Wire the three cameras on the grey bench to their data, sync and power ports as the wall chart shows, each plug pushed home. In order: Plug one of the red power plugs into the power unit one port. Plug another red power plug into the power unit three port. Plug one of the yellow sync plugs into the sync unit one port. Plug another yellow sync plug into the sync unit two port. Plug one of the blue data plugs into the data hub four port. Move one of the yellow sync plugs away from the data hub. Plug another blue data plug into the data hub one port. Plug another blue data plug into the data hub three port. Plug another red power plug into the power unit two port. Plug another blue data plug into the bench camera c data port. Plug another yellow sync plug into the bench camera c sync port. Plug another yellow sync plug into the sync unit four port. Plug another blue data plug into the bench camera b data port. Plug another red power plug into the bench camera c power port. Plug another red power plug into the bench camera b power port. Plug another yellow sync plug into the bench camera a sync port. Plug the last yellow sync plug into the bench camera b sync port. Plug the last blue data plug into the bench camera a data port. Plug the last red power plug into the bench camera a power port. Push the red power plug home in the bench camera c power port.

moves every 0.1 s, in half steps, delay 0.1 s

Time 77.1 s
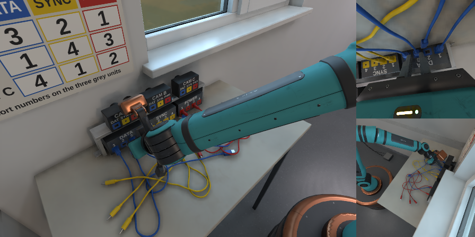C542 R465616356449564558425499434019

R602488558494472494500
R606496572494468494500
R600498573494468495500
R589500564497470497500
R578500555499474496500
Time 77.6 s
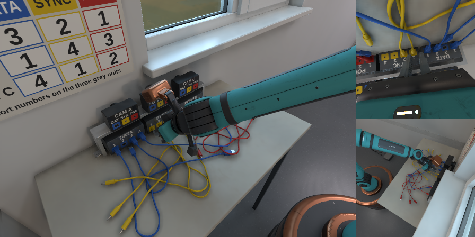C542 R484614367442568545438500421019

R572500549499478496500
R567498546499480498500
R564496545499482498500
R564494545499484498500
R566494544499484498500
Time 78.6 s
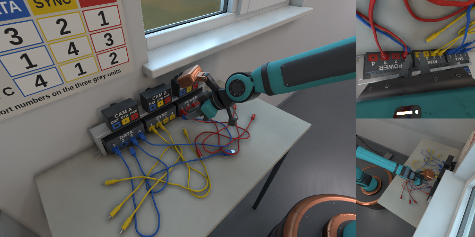C542 R510615385435570529459500409019

R532512523501494502500
R519508513
hold
hold
hold
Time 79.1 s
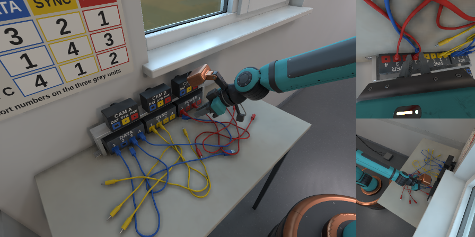C542 R515617390433570527463500407019

hold
R501504502500498500493
R499512504500494500500
R500522506500492500500
R502526506500492500500
R503526503
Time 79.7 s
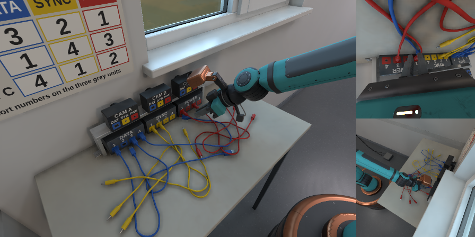C542 R515619390433570525465500406012

R503524501
R502516499
R502510499
hold
hold
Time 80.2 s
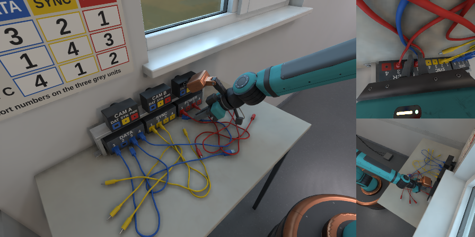C542 R515624391432570524467500406012

hold
hold
R502498499500498500488
hold
hold
hold
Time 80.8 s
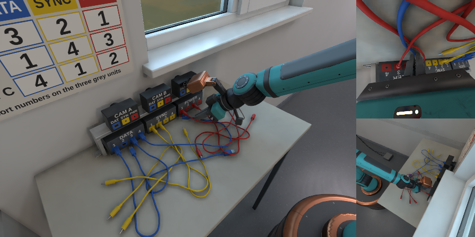C542 R515624391432570523467500405003

R513496496501506502500
R531496490501514502500
R542492487500522500500
R543488484500528500500
R536484487500530500500
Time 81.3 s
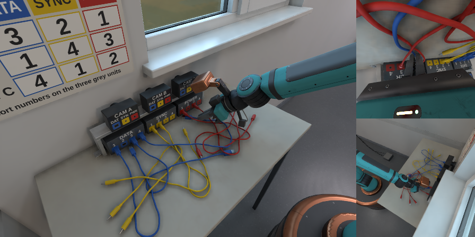C542 R519624389434570529459500409003

R526480488500528500500
R516476491500524500500
R508466493500518500500
R503452491500514500500
R502454493
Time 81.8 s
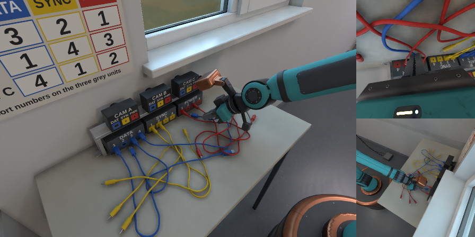C542 R522619388439570538446500416003

R502466493
hold
R501490497
hold
hold
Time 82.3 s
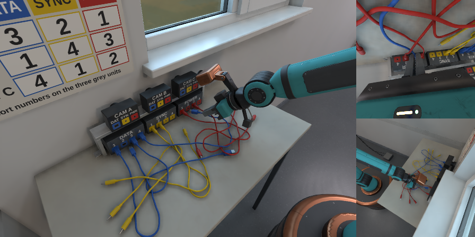C542 R522615387440570540444500417003

hold
hold
R500496494500492500500
R496496489500484500500
R493494485500474500500
R493494483501468502500
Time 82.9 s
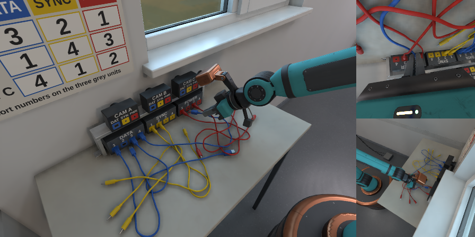C542 R522615386438570536450500414003

R491494484501464502500
R491496484501460502500
R488498481501450502500
R488504481501440502500
R488512481501434502500
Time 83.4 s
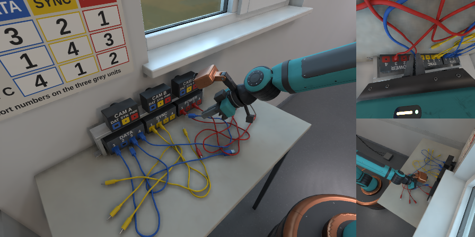C542 R520615383431570518475500403003

R489526485499438503500
R492540488499456503500
R495546491
R498536494
hold
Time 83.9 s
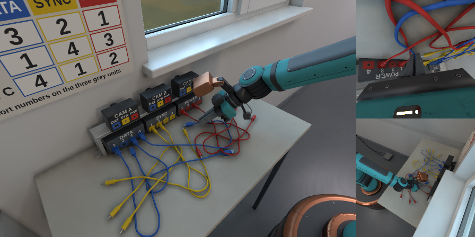C542 R518622381428569498503500400003

hold
hold
hold
R501500497500500500519
hold
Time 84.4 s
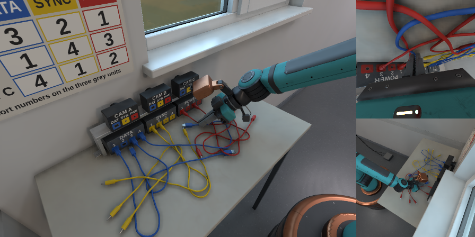C542 R518623380428569498503500400013

R502498499
hold
hold
R505480503501500502500
R513458507500504506500
R526444515501518510500
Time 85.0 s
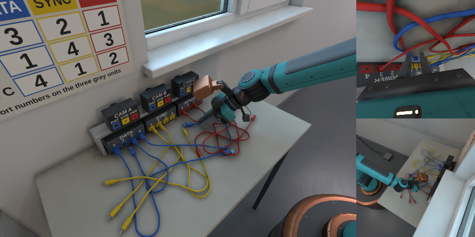C542 R518623381427569498503500400022

R540446521502538512500
R548458527502556514500
R551472528502568514500
R551482530504572513500
R551490528504572511500
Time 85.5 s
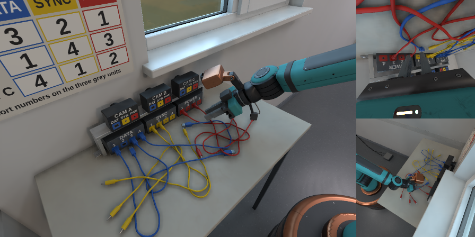C542 R525614385424563519475500403022

R544496522504560507500
R536498516503548503500
R528500510502536499500
R521498508502530499500
R519498507502528499500
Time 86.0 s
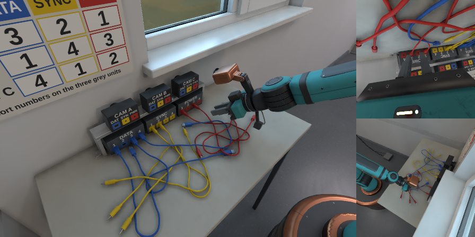C542 R532614389433559545444500417022

R519498509503532501500
R527498513501544502500
R533498517501558502500
R540496521500568500500
R544498520499574498500
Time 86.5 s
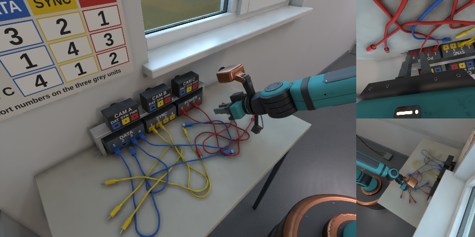C542 R536614392447558562424499435022

R546498521499576498500
R548498521499578496500
R549498522497578499500
R551500522497578499500
R554502525499578498500
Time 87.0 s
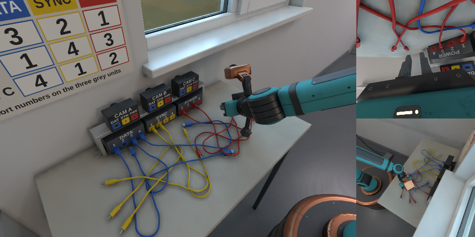C542 R544614396483560578402499479022

R557504528499578498500
R555508535499566498500
R550512539499548498500
R535512533499530498500
R524508522
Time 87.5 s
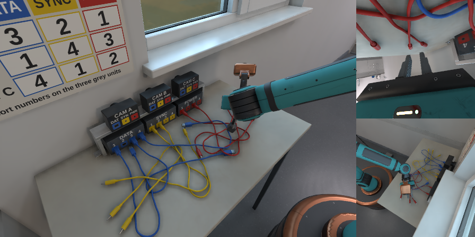C542 R554615402517560578402499521022

hold
R505498503500502500500
R503498501
hold
hold
R504508505500504500500
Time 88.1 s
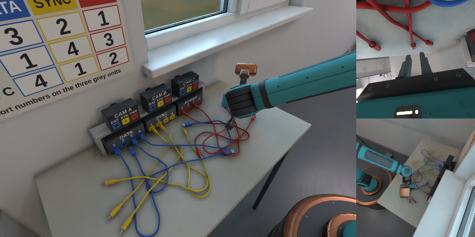C542 R556616404520560577403500526022

R505520511500508500500
R507530515500512500500
R506536513500512500500
R504530507
R503524503
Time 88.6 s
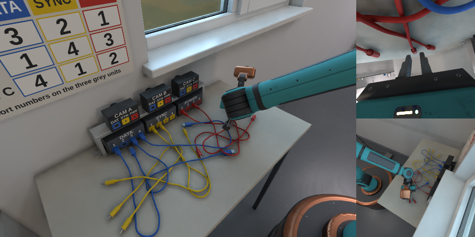C542 R556622406525560576405500531022

R503514501
hold
R502502499
hold
hold
R502498499500500500478
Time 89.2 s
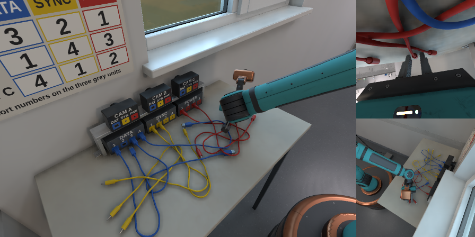C542 R557624407526560575405500532022

hold
hold
hold
R499488498
R489466497501498502500
R473444494501488502500
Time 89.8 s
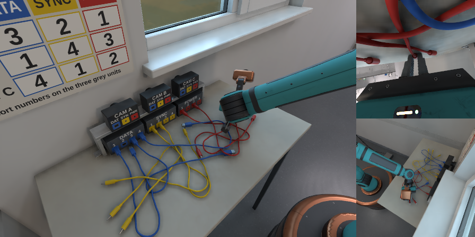C542 R556624407526560575405500532012

R450430488501466502500
R433430481500446500500
R424446478500432500500
R419462477500426500500
R419478475501422502500
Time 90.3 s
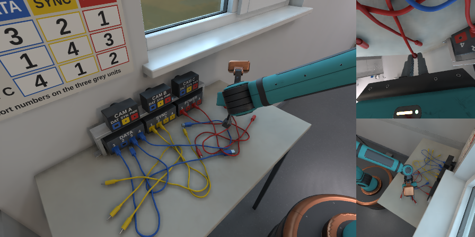C542 R546613404506561579400501507012

R419486475501420502500
R418490471501420502500
R411492471499420503500
R402494468499422503500
R399494466499432503500
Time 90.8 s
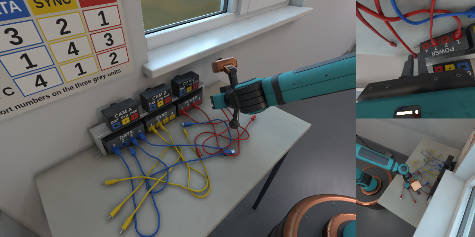C542 R530611400467561572409501458012

R406496468501454502500
R425496473501474502500
R452496481
hold
R492496496
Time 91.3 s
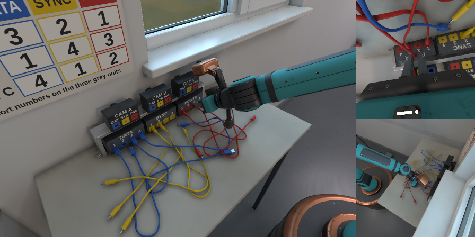C542 R514610395449560562423500436012

hold
hold
hold
R500516500
R497536503501500502500
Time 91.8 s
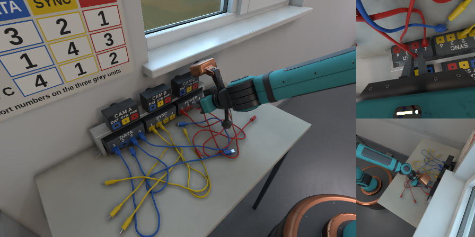C542 R514610395449560561423500436012

R492552509
R490556514
R488546514503500501500
R488530514
R491514511
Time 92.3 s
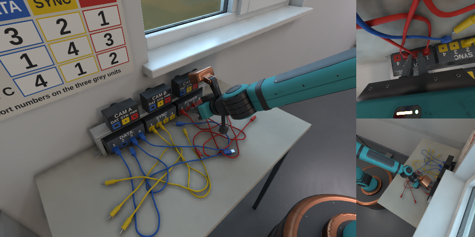C542 R512619397449560562423500436012

hold
hold
hold
hold
R501496502501500502500
R499496504
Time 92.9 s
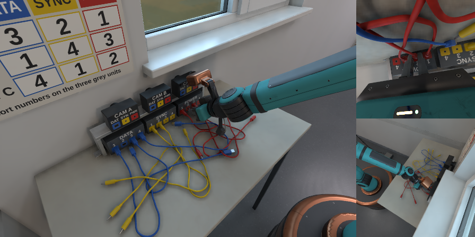C542 R511621398449559562423500436012

R494496508
R490496514
R485494519
R484492524
hold
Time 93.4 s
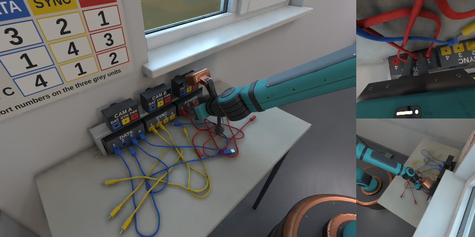C542 R509621400448559562423500436012

hold
R497494505
R501498497
R503498497
hold
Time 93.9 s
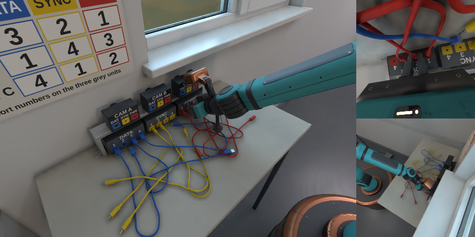C542 R509621401448559562423500436012

hold
hold
R504498499500500500514
R504498499500500500511
hold
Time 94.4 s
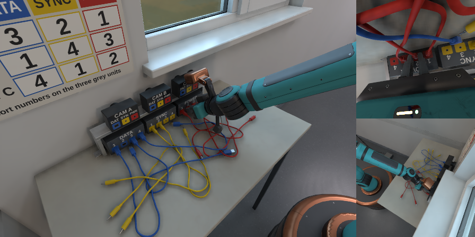C542 R509621401448559562423500436024

hold
R503494495
R510480484
R514466471503496501500
R510460457503480501500
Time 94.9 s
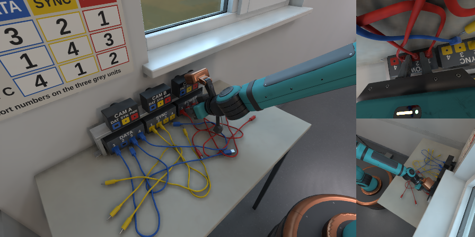C542 R509620400448559562423500436023

R502462451501462502500
R494474460500456500500
R493484471497460499500
R492490480497468499500
R493494483497474499500
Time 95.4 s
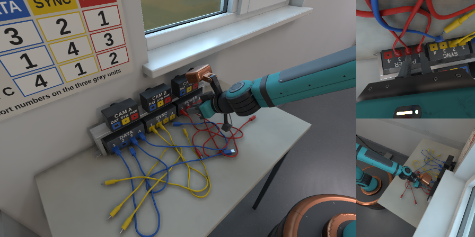C542 R509615393436558550439500421023

R491494486497474499500
R491496484499472498500
R485498479499460498500
R480500475499448496500
R472502471499436496500
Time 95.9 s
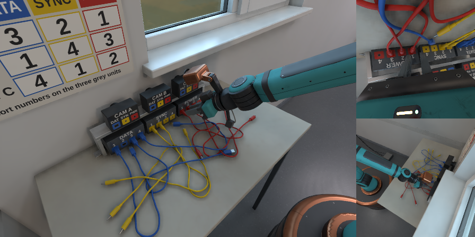C542 R507615389428560536455500411023

R467504466498434494500
R461504464498446494500
R459504462498464494500
R470502472499480496500
R482500483
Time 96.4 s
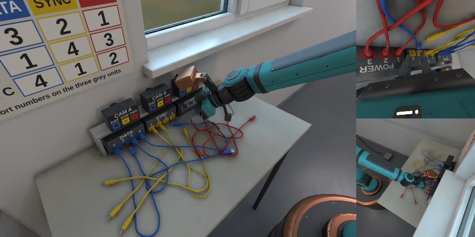C542 R499616383423563510488501401023

hold
hold
hold
hold
R495508497498500501500
R489520497
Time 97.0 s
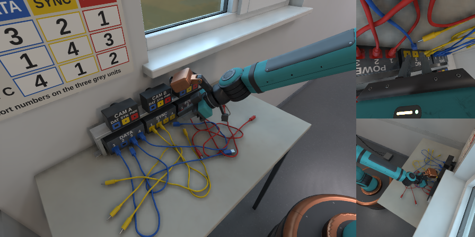C542 R498616382423563507491500400023

R485530498
R487534500
R494528500
R497520499
hold
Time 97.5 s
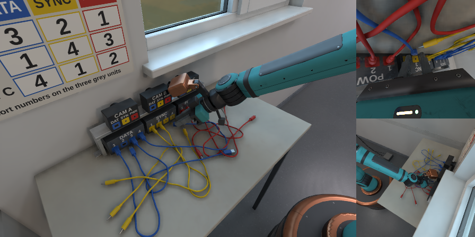C542 R495622382423563507491500400023

hold
hold
hold
R502498499500500500477
hold
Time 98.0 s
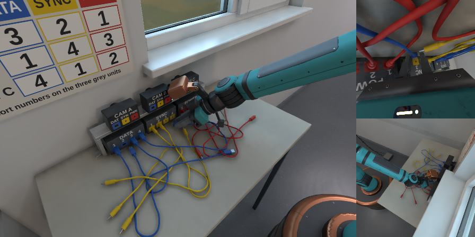C542 R495623382423563507491500400014

hold
hold
R507486496498502501500
R513464490499506504500
R521440485500520508500
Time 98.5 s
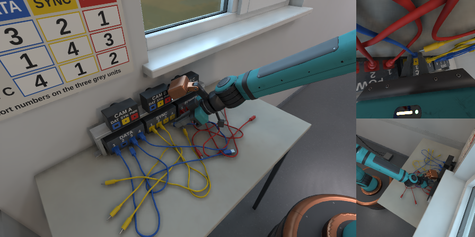C542 R495622381423563507490499400014

R524420484504538513500
R528418489505552515500
R527426494504554513500
R525444501503548510500
R520458502504538507500
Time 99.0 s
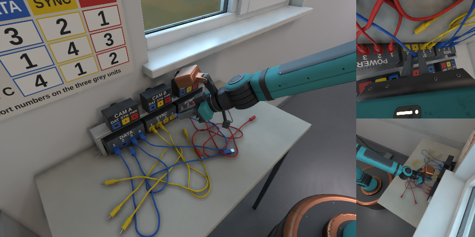C542 R500609380423557530463499407014

R514468504503530503500
R511472503503526503500
R513468507501528502500
R516458512501538502500
R522442524500548500500
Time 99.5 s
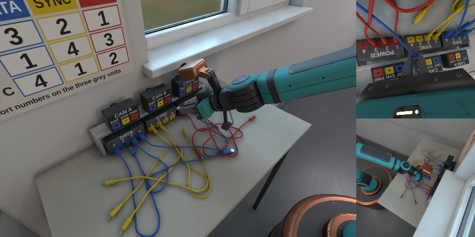C542 R502603381429554545445499416014

R530426537496558495500
R536418541496552493500
R535422539493536492500
R528438529494518494500
R519460519
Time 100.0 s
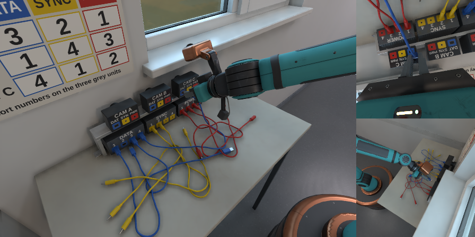C542 R507590388447558562424499435014

hold
hold
hold
hold
hold
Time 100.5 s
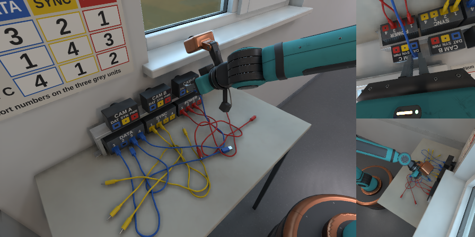C542 R508588389448559562423499436014

hold
R502514499
R501530502
R496548508502500499500
R493552513
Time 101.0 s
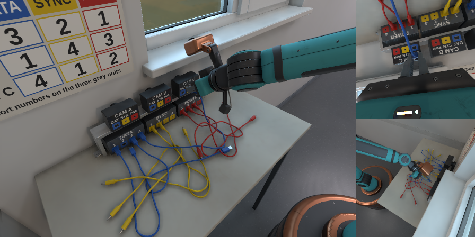C542 R508591390448559562423499436014

R492544515
R492530513
R495514510501500502500
hold
hold
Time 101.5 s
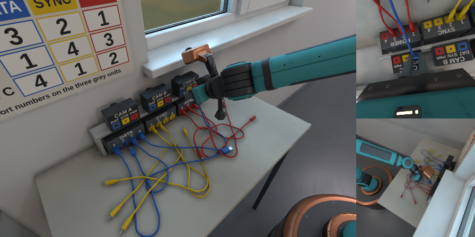C542 R506598392448558562423500436014

R502498499
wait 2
R503496501
R501496504
R497496509
R492496515
R486492521
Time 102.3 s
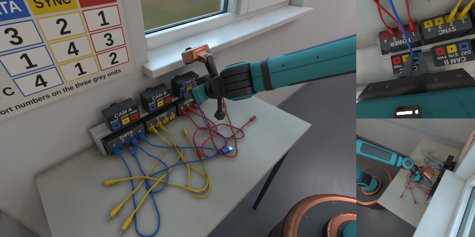C542 R506598393447558562423499436014

R482490524
R486488521
hold
R497492505
R505496496
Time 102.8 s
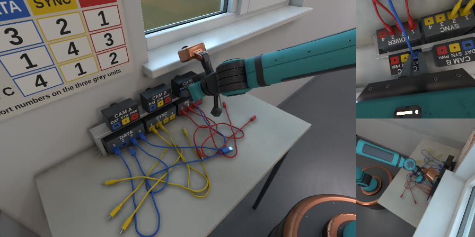C542 R504598396448560561423499436014

R506496494
hold
hold
hold
R507496496500500500514
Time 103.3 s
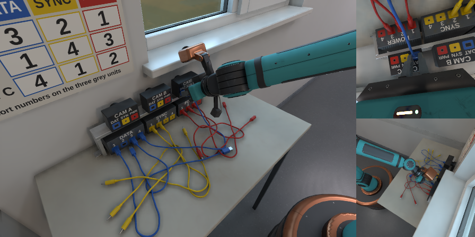C542 R504598396447558562423499436014

R507496496500500500507
hold
hold
R503494497
R512482486
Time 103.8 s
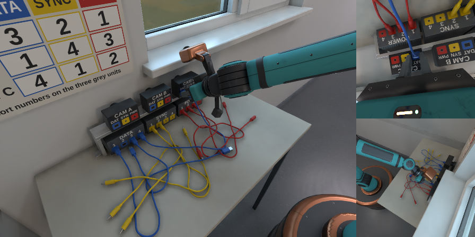C542 R504598395447558562424500436021

R521466466500502500500
R523462438497508499500
R517468413494518495500
R505492394492528494500
R493514389489536491500
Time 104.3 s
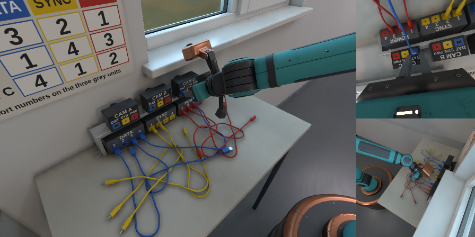C542 R507593386451559564420499440021

R487540399489542491500
R485562417487542492500
R488586443487542493500
R492602467487538493500
R496602487490528495500
